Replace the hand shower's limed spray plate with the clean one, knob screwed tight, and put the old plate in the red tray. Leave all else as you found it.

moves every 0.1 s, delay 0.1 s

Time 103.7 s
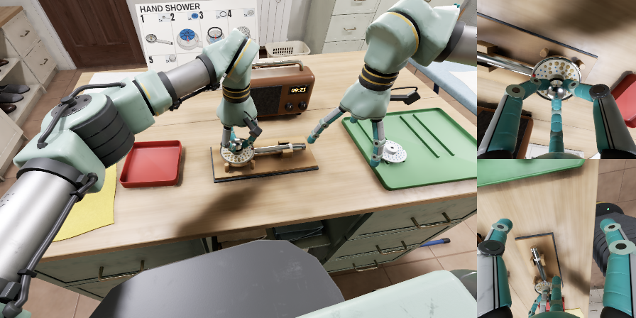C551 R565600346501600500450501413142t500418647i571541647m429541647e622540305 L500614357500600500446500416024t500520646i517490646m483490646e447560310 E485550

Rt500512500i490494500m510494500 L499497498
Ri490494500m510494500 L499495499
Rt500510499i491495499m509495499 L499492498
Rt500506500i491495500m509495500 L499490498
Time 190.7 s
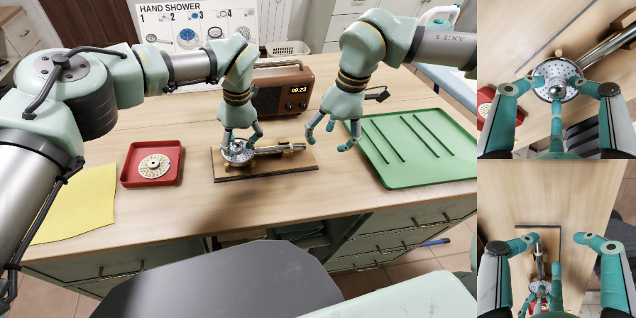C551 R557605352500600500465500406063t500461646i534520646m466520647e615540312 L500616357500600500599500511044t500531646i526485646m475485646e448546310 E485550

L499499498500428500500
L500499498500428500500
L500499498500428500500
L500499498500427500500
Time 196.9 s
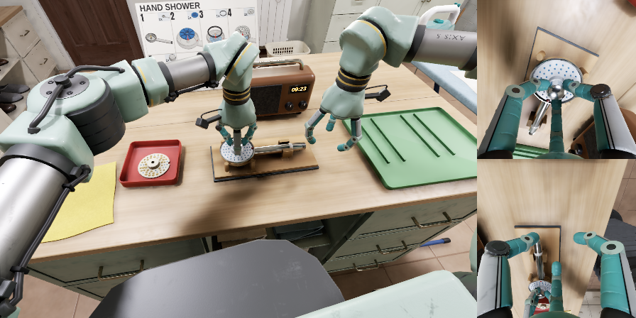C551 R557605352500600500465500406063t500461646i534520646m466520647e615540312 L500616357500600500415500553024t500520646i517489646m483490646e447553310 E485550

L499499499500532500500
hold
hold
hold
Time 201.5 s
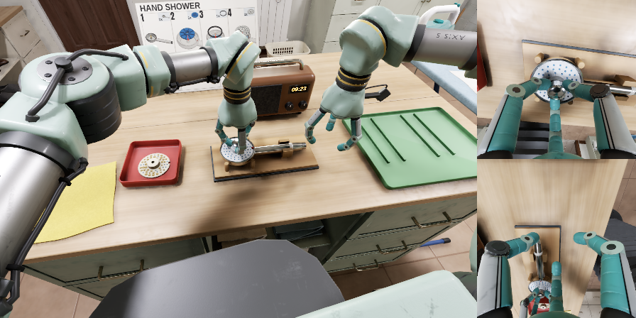C551 R557604353500600500465500406063t500461646i534520646m466520647e615540312 L500616357500600499569501572023t500519645i517491645m484488646e449546310 E485550

L499500499500520500500t499477486i475522480m534514476
L500500498500523500500t499477486m534514477
L500500498500524500500t499476487
L500499498500523499500
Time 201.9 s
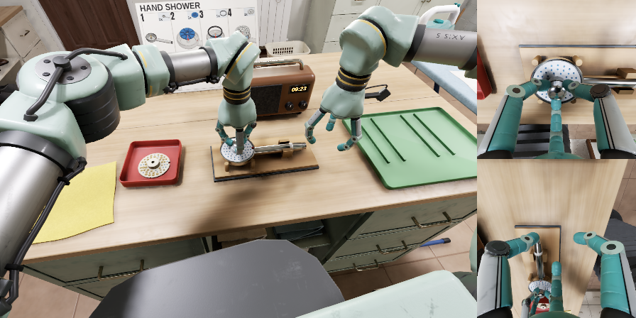C551 R557604353500600500465500406063t500461646i534520646m466520647e615540312 L500616357500600500579500561022t500519645i515490645m482490646e449546310 E485550

L500499497500518499500
Lt499476486i478525481m537510476
hold
Lt499476486i480526481m538509476
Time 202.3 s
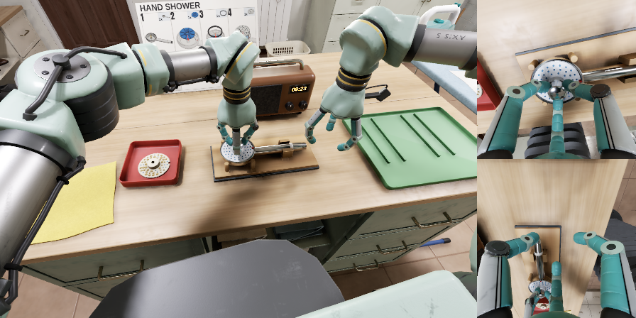C551 R557604352500600500465500406063t500461646i534520646m466520647e615540312 L500616357500600500589500546023t500519646i514489645m481492646e449546310 E485550

hold
Lt499476486i480527481m538508476
Lt499476486
L500500497500503500500t499476486
L500500497500508500500t499476486
L500500497500514500500t498476486i480528481m538508475
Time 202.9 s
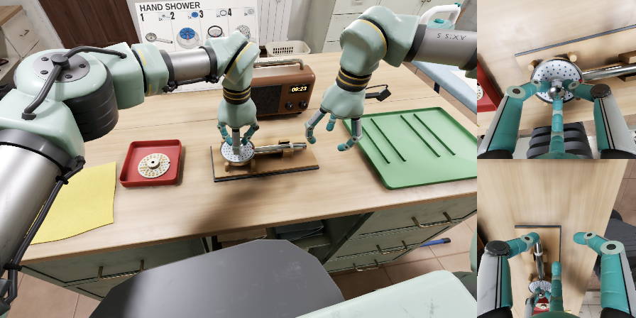C551 R557604352500600500465500406063t500461646i534520646m466520647e615540312 L500616357500600500590500544023t500520646i514489645m481492646e448545310 E485550

L500500497500519500500t498476486
L500500497500521500500t498476486i481528481m539507475
L500500498500522500500t498475486
L500500499500521500500t498474485i481529481m533512477
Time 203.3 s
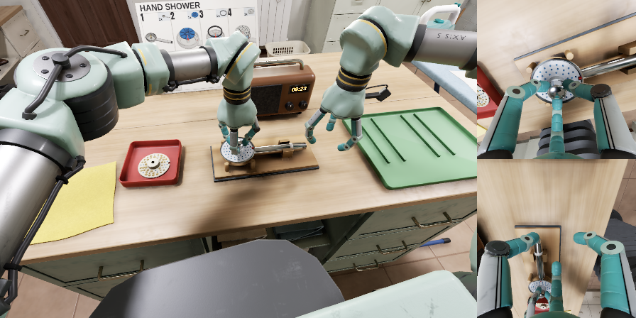C551 R557604352500600500465500406063t500461646i534520646m466520647e615540312 L500616357500600500594500534023t500520646i514488645m482491646e449545310 E485550

L501500499500516500500t498474486m526517481
Lt499472484m504520494
Lt499478487i475499486m496513503
Lt500480489i476496489m495512503
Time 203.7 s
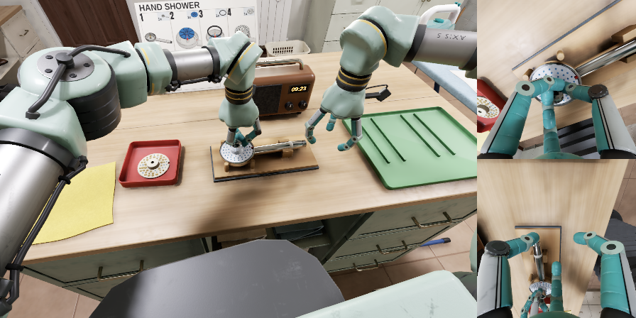C551 R558605352500600500465500406063t500461646i534520646m466520647e615540312 L501616357500600500599500514014t500513643i510512637m515494628e450545309 E485550

Lt500479488i475497488m497513501
R498498498 Lt500476487i473500487m500515499
Lt500477489i475503486m503511498
Lt500487493i485498494m493505505
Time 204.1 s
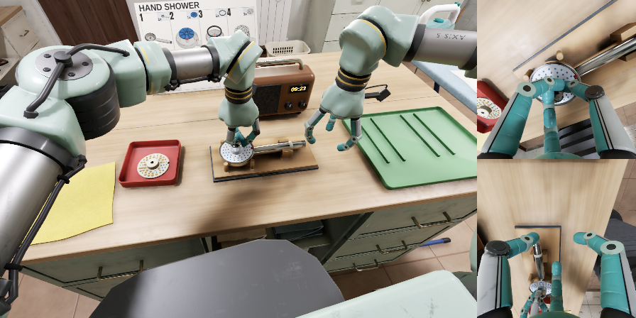C551 R557604352500600500465500406063t500461646i534520646m466520647e614540312 L501615357500600500599500512013t500513645i509511639m515494631e449544309 E485550

Lt500508499i507485504m472492513
L496502497t500523500i524476506m459484515
L496501496t500524501i526474507m454482515
Lt500518501i520482504m446478514
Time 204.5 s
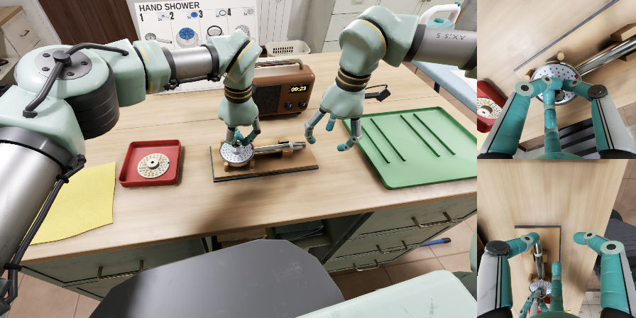C551 R557605352500600500465500406063t500461646i534520646m466520647e614540312 L500615358500600501599500512017t500521646i516503643m509493632e449544309 E485550

L499502492t500507500i507488501m441475513
L502502493m445483506
L500497499m490502501
L500496500m511509501
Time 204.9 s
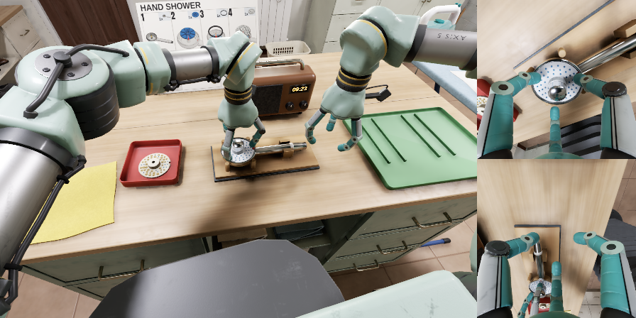C551 R557604352500600500465500406063t500461646i534520646m466520647e615540312 L501616357500600500599501512073t500539647i534482647m453470646e450545310 E485550

L499495499m518511501
L499494499
L498493498
L499493498m503501500
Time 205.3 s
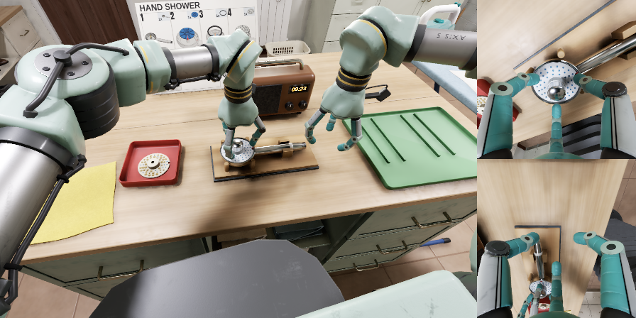C551 R557605352500600500465500406063t500461646i534520646m466520647e615540312 L501615357500600500599500513064t500539647i533481647m463479647e449544309 E485550

L499493498
L499493498
L499494498
L499495498
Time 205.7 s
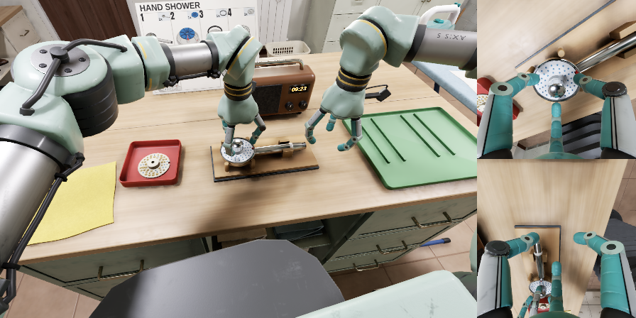C551 R557604352500600500465500406063t500461646i534520646m466520647e615540312 L501613357500600500599500513062t500539647i533481647m466480647e449543309 E485550

hold
hold
hold
Rt500499500i501501500m499500500 L499498498i501500500
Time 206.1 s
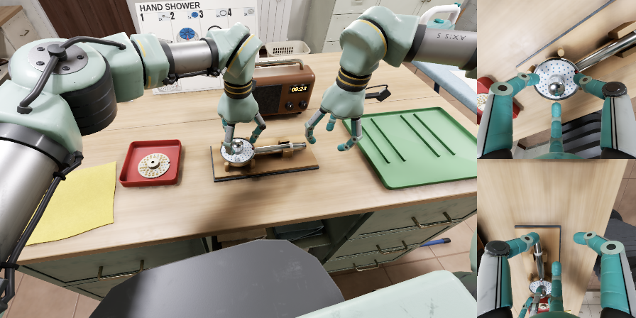C551 R557604352500600500465500406063t500461646i534520646m466520647e615540312 L501612357500600500599500513062t500539647i533481647m466480647e449542309 E485550

R501497498t500491500i508505500m492505500 L498493498t500509500i508496500m492496500
R502495498t500482500i515509500m484509500 L498487497t500517500i515491500m485492500
R504493497t500476500i521512500m479512500 L497480496t500524500i521488500m479488500
R505493497t500476500i523513500m477513500e504495496 L496476494t500526500i523486500m477487500
R507492496t500473499i524514499m477513499 L495475493t500527499i524486499m476486499e495490499
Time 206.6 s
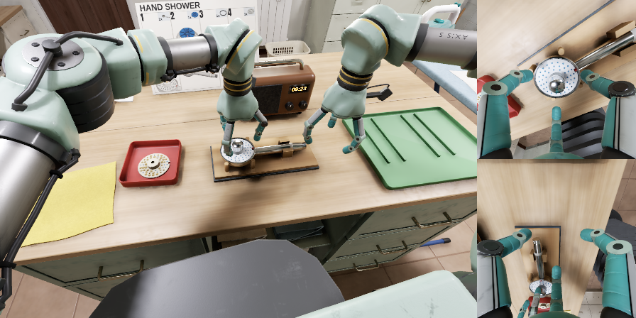C551 R558604352500600500465500406095t500444647i547527647m452528647e615540311 L500610357500600500599500513093t500555647i547473647m453473647e449540309 E485550

R508491496t500483500i516509499m484509499 L493475492t500516500m483490499e492488498
R508491496 L492477491t500509500e491489498
R509490496i502501500 L490478490t500504500e489487497
R509489496 L489479489t500501499e487488497
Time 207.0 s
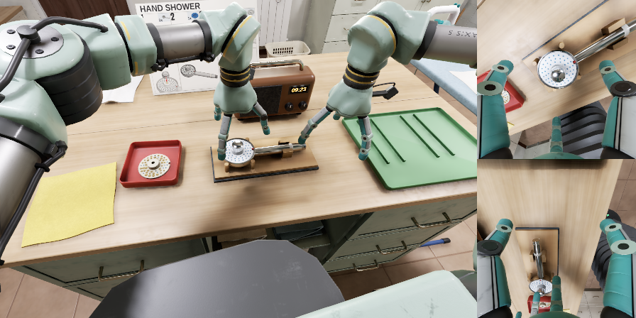C551 R560602351500600500465500406142t500418647i570541646m430541646e617539310 L499603355500600500599500513142t500581647i570459646m429459646e446537308 E485550

R510489496 L488478488
R510489496 L486479485
R511489496 L484479483
R511489496 L482479482
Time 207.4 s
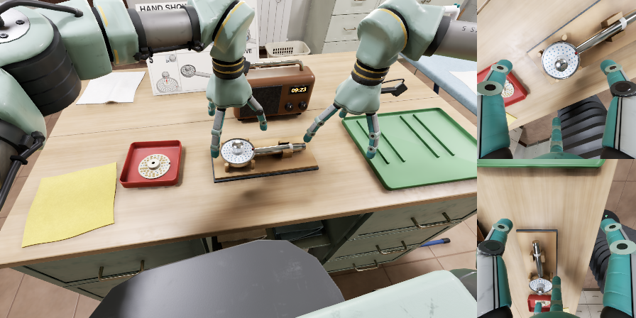C551 R563600351500600500465500406142t500418647i571541646m429541646e619538307 L496598353500600500599500513142t500581646i571459646m429459646e441533307 E485550

R511489496 L480479481
R510488496 L478481479
R510488496 L476482478
R510488496 L475484476
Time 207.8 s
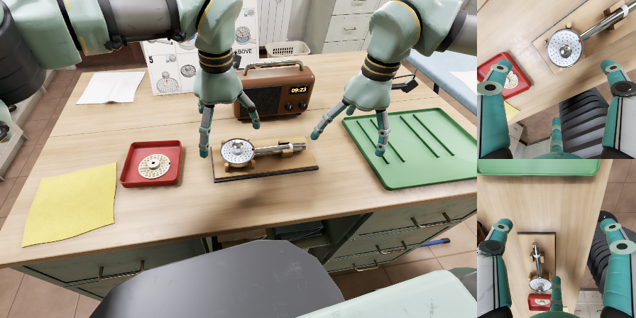C551 R567597350500600500465500406142t500418647i571541646m429541646e621538305 L490591347500600500599500513142t500581646i571459646m429459646e433528305 E485550

R510488495 L473484475
R511488495 L472485473
R511489495 L471486473
R510489496 L470488472
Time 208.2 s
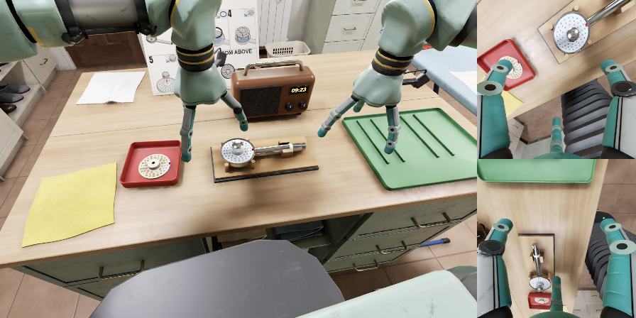C551 R570594349500600500465500406142t500418647i571541646m429541646e623537302 L484588341500600500599500513142t500581646i571459646m429459646e423524302 E485550

R509489496 L470490472
R509489497 L469492473
R508490497 L470493474
R508491497 L471494475
